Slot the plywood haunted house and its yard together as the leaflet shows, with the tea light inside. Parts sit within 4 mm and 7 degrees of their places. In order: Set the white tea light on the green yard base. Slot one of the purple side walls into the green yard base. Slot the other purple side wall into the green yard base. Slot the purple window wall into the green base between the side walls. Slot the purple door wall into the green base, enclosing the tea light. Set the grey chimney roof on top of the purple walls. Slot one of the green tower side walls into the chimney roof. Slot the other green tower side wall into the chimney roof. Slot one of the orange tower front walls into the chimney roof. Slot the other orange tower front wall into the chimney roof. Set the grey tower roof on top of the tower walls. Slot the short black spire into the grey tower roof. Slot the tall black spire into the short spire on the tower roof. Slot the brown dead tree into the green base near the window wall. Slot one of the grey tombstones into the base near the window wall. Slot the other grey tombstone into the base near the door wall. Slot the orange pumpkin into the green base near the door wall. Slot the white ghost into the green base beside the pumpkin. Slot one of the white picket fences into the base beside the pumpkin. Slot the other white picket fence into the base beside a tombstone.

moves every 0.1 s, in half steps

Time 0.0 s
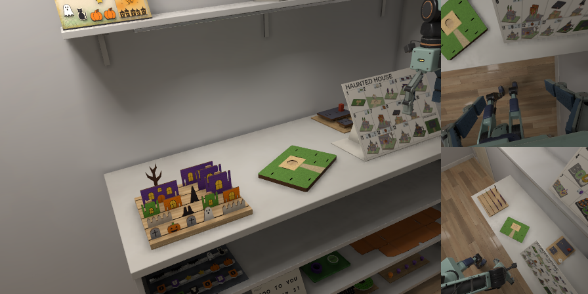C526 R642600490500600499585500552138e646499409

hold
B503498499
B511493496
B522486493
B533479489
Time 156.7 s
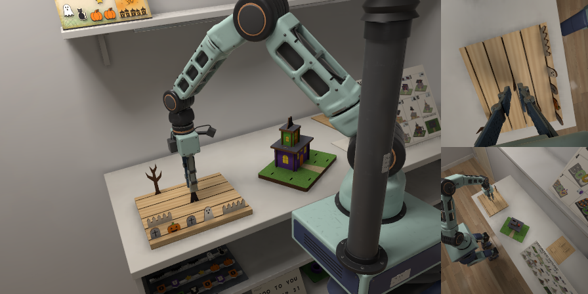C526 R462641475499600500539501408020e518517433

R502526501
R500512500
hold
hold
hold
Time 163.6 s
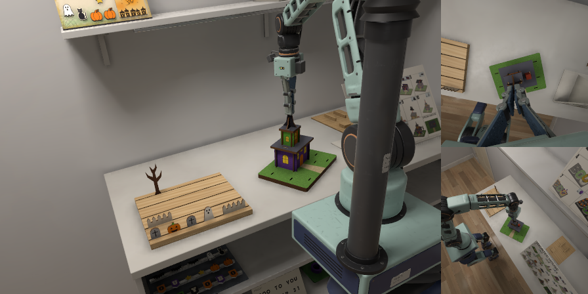C526 R548603523501600499562501579003e564502444

R500510500
R500508500
hold
hold
R499500502
hold
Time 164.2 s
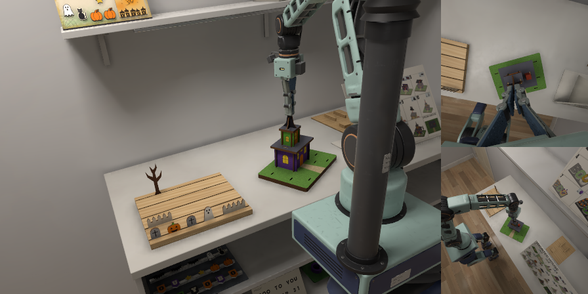C526 R548604524501600499562501579003e564502444

hold
hold
R500500500500500500514
R500500500500500500506
hold
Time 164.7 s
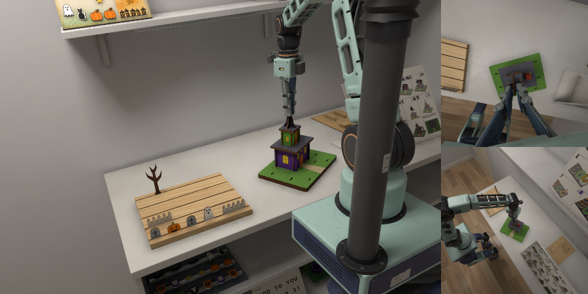C526 R548604524501600499562501579012e564502444

hold
hold
R501490498
R501474498
R501462498500502500500
R500460500500504500500
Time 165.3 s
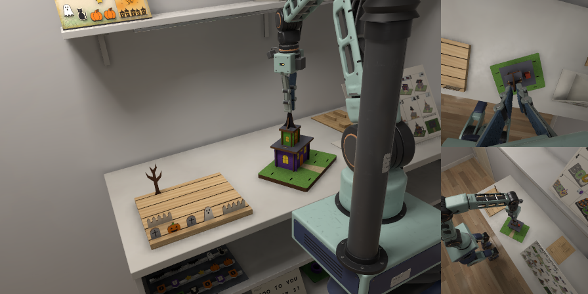C526 R548599523501600499562500578012e565501442

R494468500500516500500
R488478498500528500508
R481488494498534499500
R471490491500538500500
R461494488500538500500
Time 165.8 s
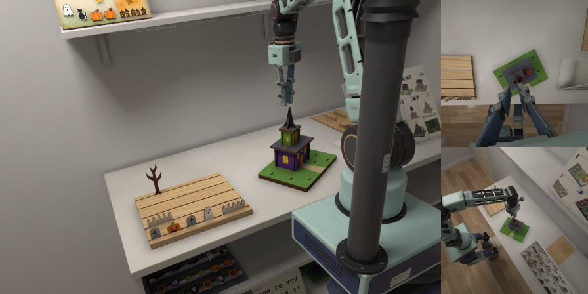C526 R544593523500600499580500560020e563501440

R452498485500536500500
R442502485500536500500
R432504481500536500500
R422506478500536500500
R413510476500536500500
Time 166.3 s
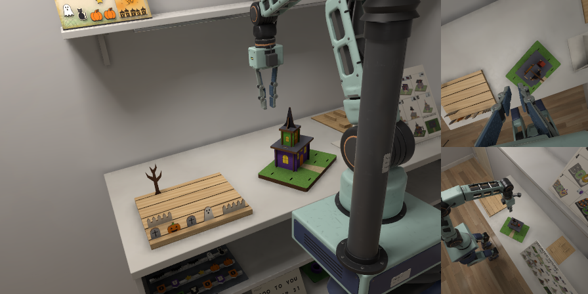C526 R526594518501600499596500529020e558501439

R404514474500536500500
R400516473502534501500
R397516470500532503500
R397516470500530503500
R401518471500528500500
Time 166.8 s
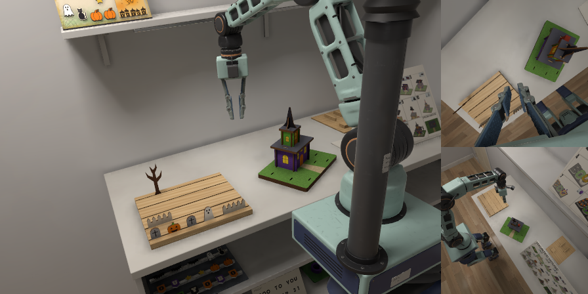C526 R499598510500600499600500497020e547504441

R407516471500526500500
R407516471500526503500
R404518471500528503500
R401520471502530501500
R398522471502530501500
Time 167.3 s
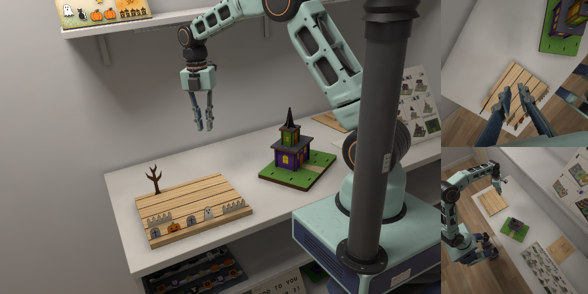C526 R472603503500600499595500470020e533511443

R400522470502530501500
R400524470500534503500
R407524473500536503500
R414524477502536501500
R423524479502536501500
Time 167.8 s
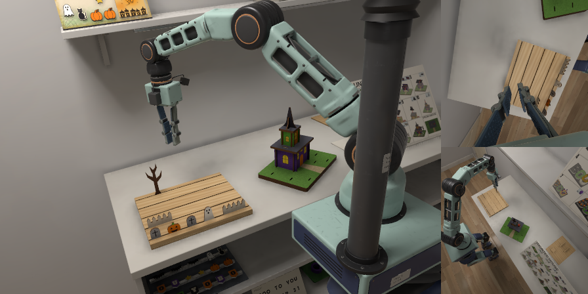C526 R446609495500600500581500441020e516524443

R432524481500536503500
R445524485500538503500
R455522488500538500500
R464520490500536500500
R470520493502536501500
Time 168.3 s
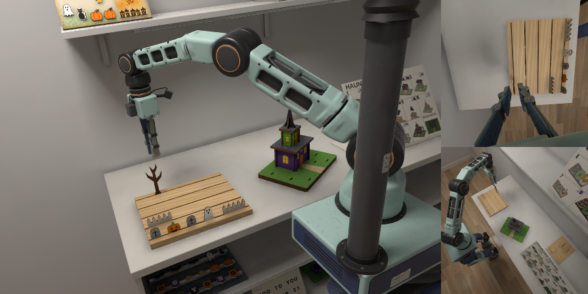C526 R431615492500600500555500417020e505537443

R481520494502530501500
R491518498500522503500
R497518500500512503500
R500514500500504500500
R498510499
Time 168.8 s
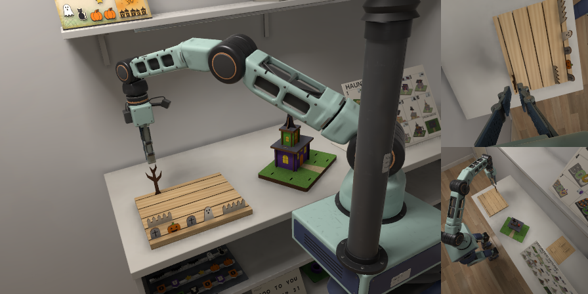C526 R429620491499600501539501408020e502540443

hold
hold
hold
hold
R500512503
R500524503
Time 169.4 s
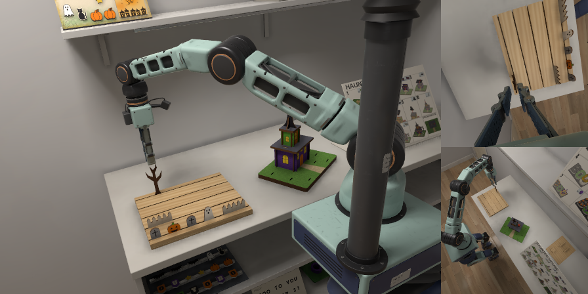C526 R429622491499600501540501408020e502540443

R500534500
R500536500
R500536500
R500532500499500502480
R501520498
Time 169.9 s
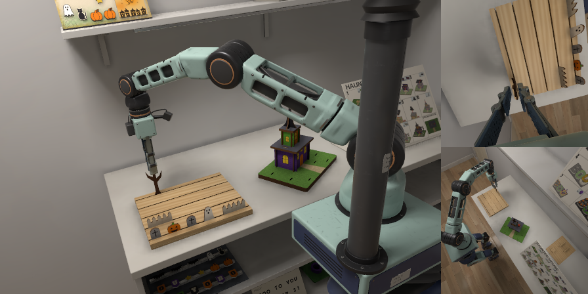C526 R429631491499600500540500408019e501543443

R500508500
hold
hold
R500502500
hold
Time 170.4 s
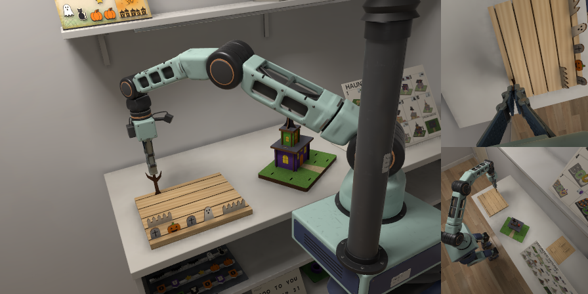C526 R429632491499600500540500408003e501543444

hold
R500484500
R500462500
R507434501502496501500
R517416501501492498500
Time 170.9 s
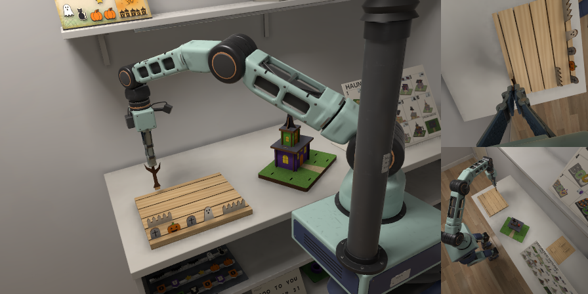C526 R430622491498600501542501409003e503539443

R533412507500490500500
R552418513498490499500
R572432517498492499500
R583446520500492500500
R591458522501490498500
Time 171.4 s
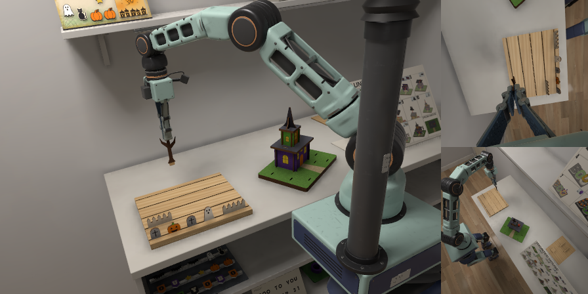C526 R448602495498600501550502413003e515523440

R596470524500492497500
R597480522498494499500
R597486525498494499500
R599490529500492497500
R598494530500492497500
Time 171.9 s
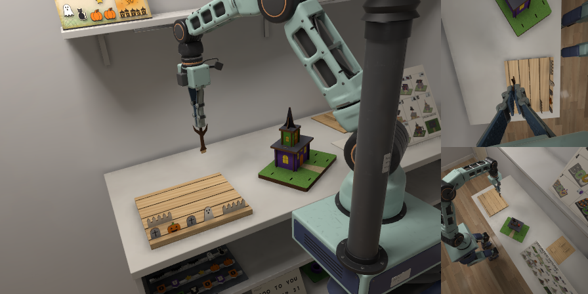C526 R474598502499600500556501417003e532510438

R596494532498492499500
R595492534500494500500
R593492539501494498500
R593492542500492497500
R592492547498492499500
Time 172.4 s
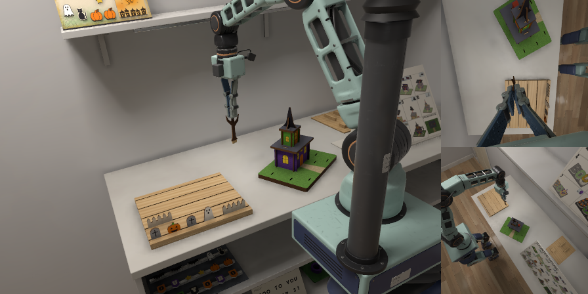C526 R501596513499600500562501421003e544504438

R590492548500494500500
R589492550500494500500
R587492553501492498500
R584492556500492497500
R584494559501494498500
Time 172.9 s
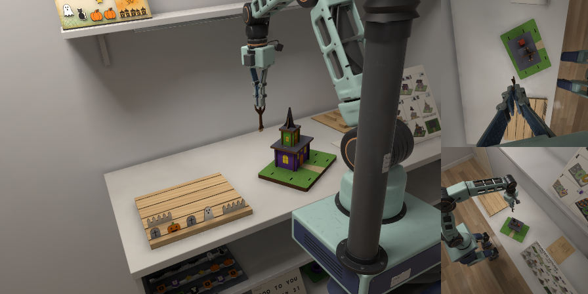C526 R525594527499600500567500426003e551505444

R583498560500494500500
R583500563500492500500
R582510562501492498500
R580522560501492498500
R574540555501490498500
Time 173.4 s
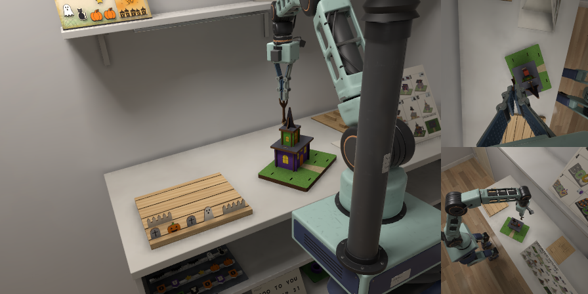C526 R548597543499600499572500431003e555510456

R564558549503490500500
R551574538503490500500
R539582528500490500500
R524588518500492500500
R512584510503494500500
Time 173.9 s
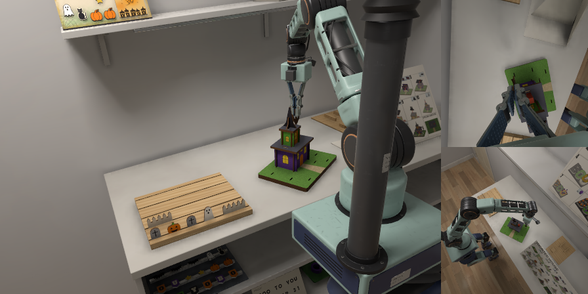C526 R559618552499600499578500438003e559519468

R505564504
R502542501
R500526500
R498516499
R498508499
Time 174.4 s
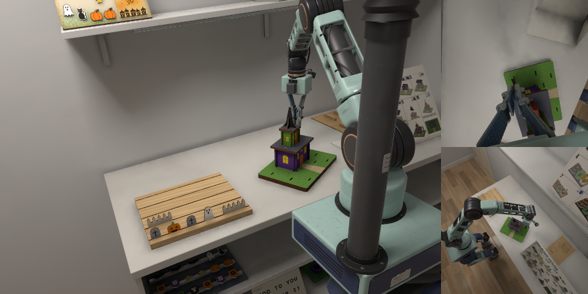C526 R559628552499600500579501438003e558522471

hold
hold
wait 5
R502502501
R502504501497500500500
R500508500
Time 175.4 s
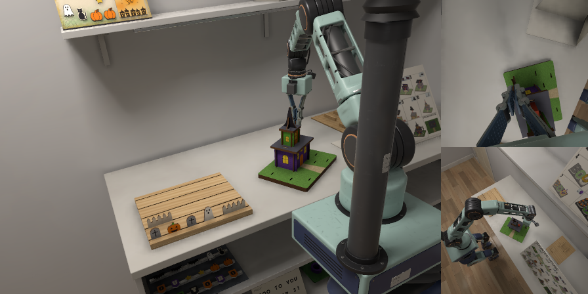C526 R559629552499600499579500438003e558523472

R498512499
R500512497
R501512498
R500512500
R500512500
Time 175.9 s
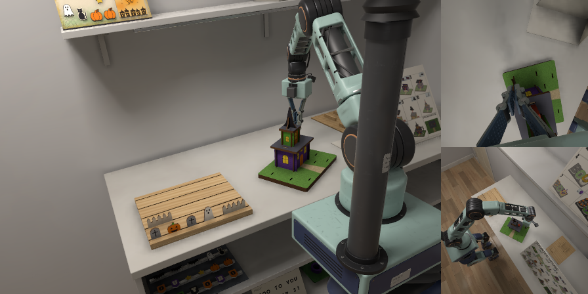C526 R559632552499600499579500438003e558524473

R500508500
R500506500
hold
hold
R500500500
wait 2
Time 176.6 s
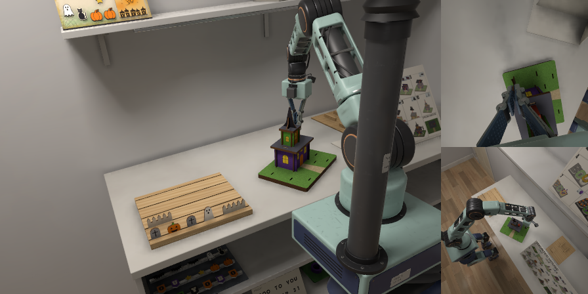C526 R559632552499600499579500438003e558524473

hold
R500502500500500500514
R500502500500500500506
hold
hold
R500496500
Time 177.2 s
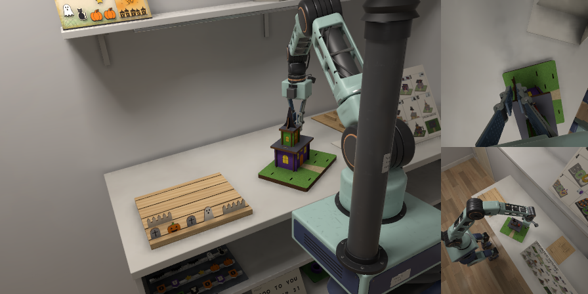C526 R559632552499600499579500438012e558524473

R500484500
R500466500
R498442499500502500500
R493422496500506500500
R473422485500508500500
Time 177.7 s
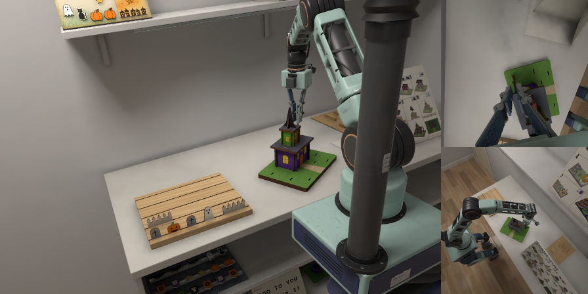C526 R559620552499600499577500437012e559520469

R454436471500512500508
R434456457500512500500
R424472451498512499500
R418484446498510499500
R416494444500508500500
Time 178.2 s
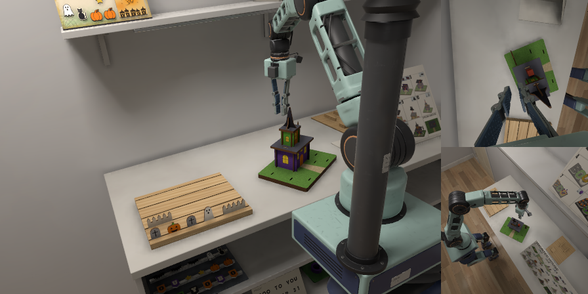C526 R541609540499600500570500429020e552512457

R415500443500508500500
R413506445499506502500
R412510446499506502500
R412512446498506499500
R415514443500506500500
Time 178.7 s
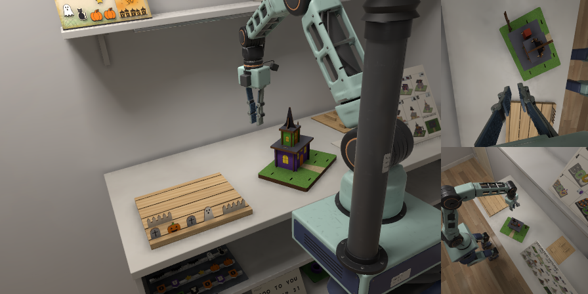C526 R517610525500600500565500424020e545508448

R417516440499506502500
R420514440499506502500
R418514438500508500500
R421516435500508500500
R425516431499508502500
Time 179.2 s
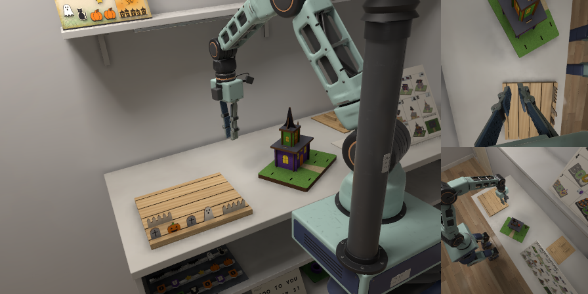C526 R494615508500600500560500420020e538508440

R428518428499508502500
R430518425500508500500
R434520420500508500500
R441520418500510500500
R451522416499510502500
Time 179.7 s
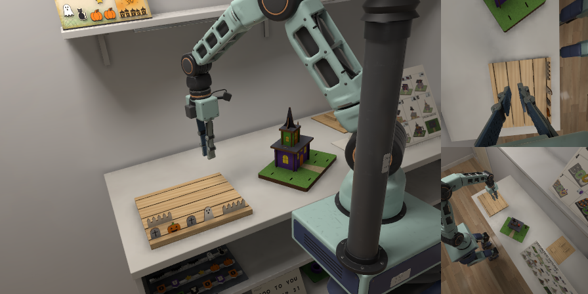C526 R475620487500600500553500415020e531508432

R457524411499510502500
R466526408500510500500
R471528404500508500500
R475530406499506502500
R480534407499506502500
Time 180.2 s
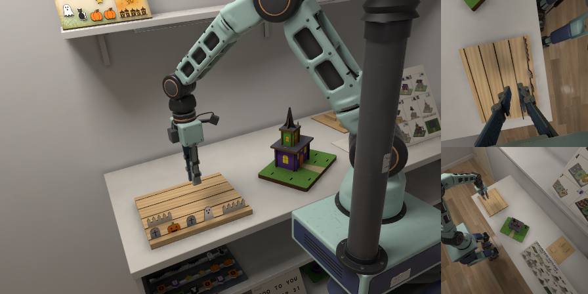C526 R466628461499600500546500411020e528507423

R480542415500508500500
R483548430500510500500
R491546455
R497534482499504502500
R498524496
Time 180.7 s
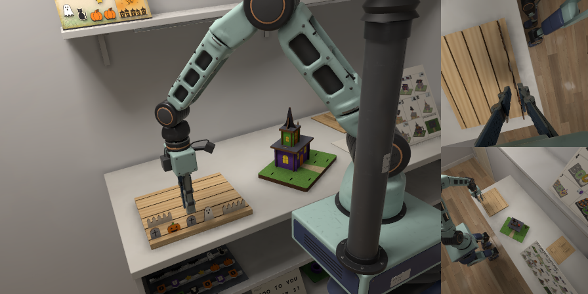C526 R462639446499600500540501408020e522510418

R500516500
hold
hold
R500500500
hold
hold
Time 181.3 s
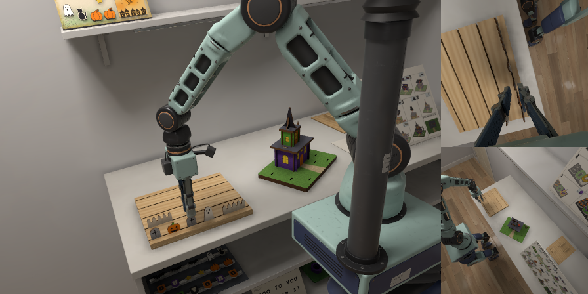C526 R462641446499600500539500408020e521511418

hold
R500516500
R500532500
R500540500
R498536499500500500480
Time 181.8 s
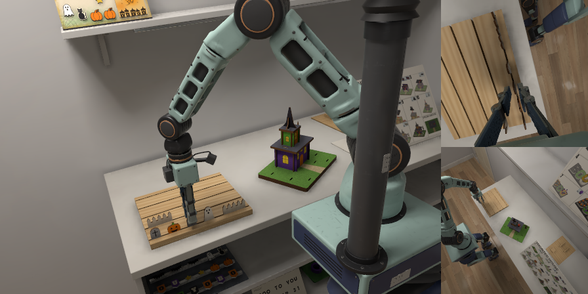C526 R462648446499600500539500408020e518513419

R498524499
R500512500
hold
hold
hold
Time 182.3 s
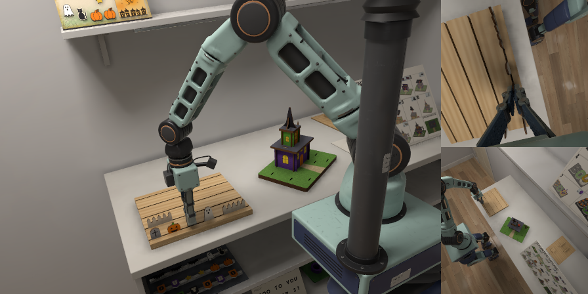C526 R462650446499600500539500408002e516515420

R500482500
R500460503501498498500
R504440514500494500500
R509434529500488500500
R519446558500486500500
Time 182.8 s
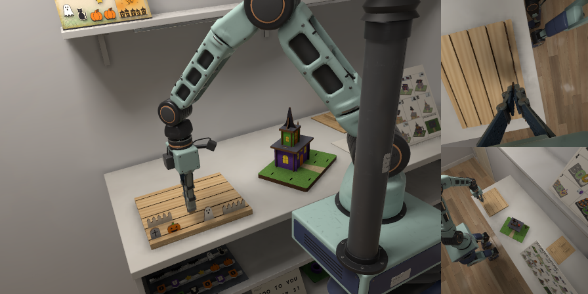C526 R463637450499600501545501411002e523510419

R529466583500486500500
R540488595498484499500
R549500594500484497500
R558504589501484498500
R568504581502484501500
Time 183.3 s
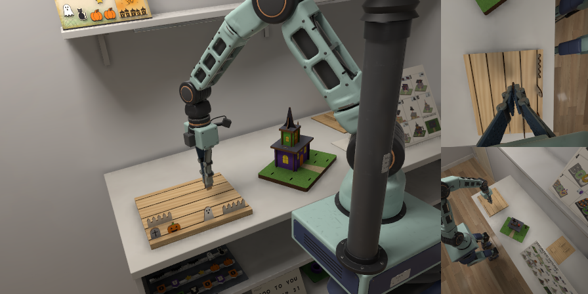C526 R477635475499600500558500419002e528509430

R577502573502486501500
R582502567501488498500
R583502563501490498500
R588502560500490500500
R591502559500490500500
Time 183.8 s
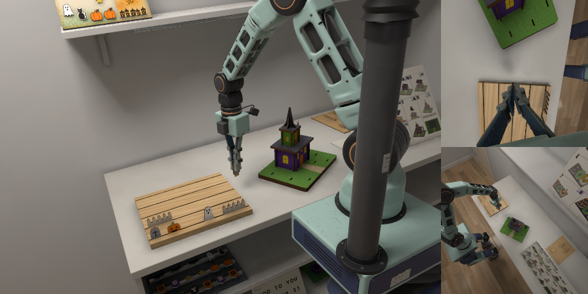C526 R500635493499600500567501426002e538507438

R593504558501490498500
R590508558501490498500
R590512558501490498500
R587522553498488499500
R577528545498484499500
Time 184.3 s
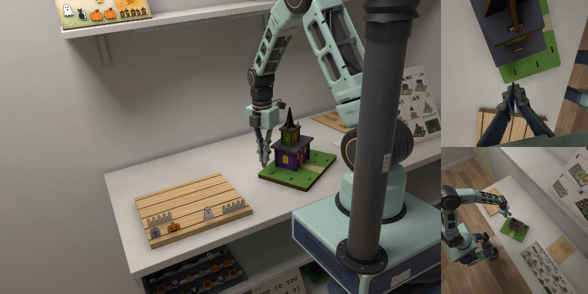C526 R525639508499600499575500434002e546508447

R549532529501486498500
R522532514503492500500
R506526502501496498500
R500518500
hold
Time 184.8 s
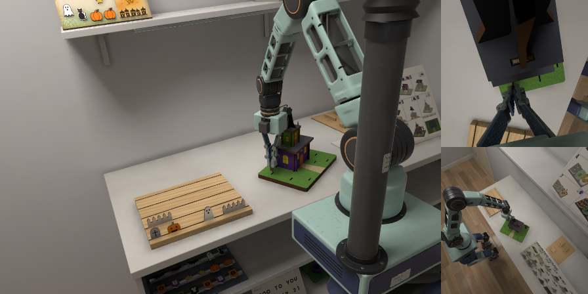C526 R530646511500600500579500438002e547511453

hold
hold
R500500500
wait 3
R500502500
hold
R498506499
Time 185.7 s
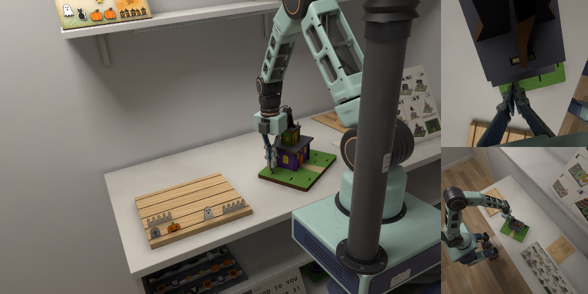C526 R529646511499600500579500438002e547511454

R498508499
R500510500
R500512500
R501512498
R500512500
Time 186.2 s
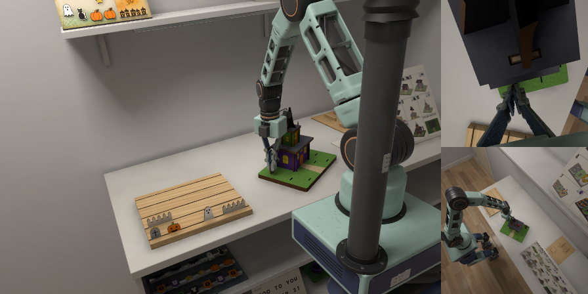C526 R529649510500600500579500438002e546512455

R500510500
R500508500
R500506500
hold
hold
R500500500
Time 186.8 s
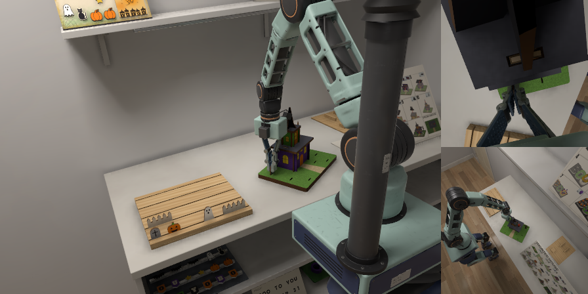C526 R529650510499600500579500438002e546513456

hold
hold
hold
R499500502500500500514
R499500502500500500506
R500500500
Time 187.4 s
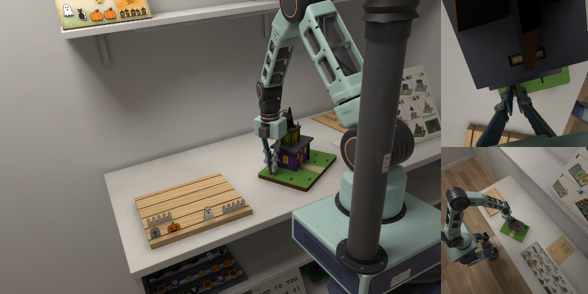C526 R529650510499600500579500438015e546513456

hold
R500498500
R500484500
R500470500
R500464497500502500500
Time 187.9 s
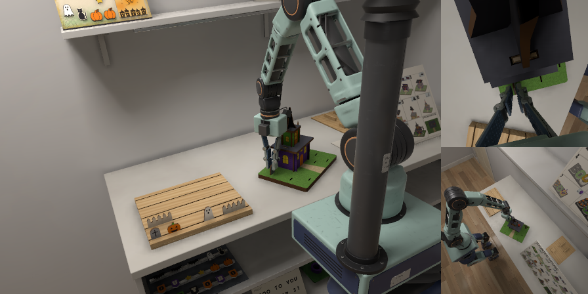C526 R529647510499600500579500438012e547511454

R494468495500504500508
R479476482500510500500
R460482466500514500500
R441486452500516500500
R427488441500514500500
